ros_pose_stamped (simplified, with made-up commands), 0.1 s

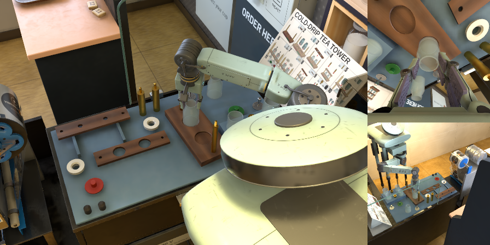R 694 -158 127, 13 -13 -98, 74 67 0, 39. Base. Camera -127 382 1111, 57 -35 -74, -53 -85 0
pose: {position: {x: 0.6945, y: -0.1584, z: 0.1272}, orientation: {x: 0.406, y: 0.909, z: -0.035, w: 0.085}}
gripper: {position: 0.0393}
base: {forward: 0.0000, left: 0.0000, turn_left: 0.000}

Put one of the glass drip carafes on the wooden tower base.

pose: {position: {x: 0.6944, y: -0.1584, z: 0.1273}, orientation: {x: 0.406, y: 0.909, z: -0.035, w: 0.085}}
gripper: {position: 0.0643}
base: {forward: -0.0002, left: 0.0001, turn_left: 0.000}
